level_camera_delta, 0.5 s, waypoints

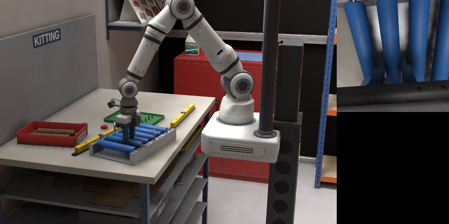R -159 726 1887, -1 100 -1, 49 1 87, 31. Base. Camera 780, 0 30 95, 100 0 0

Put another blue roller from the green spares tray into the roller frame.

R499504500500500500487 B500500500
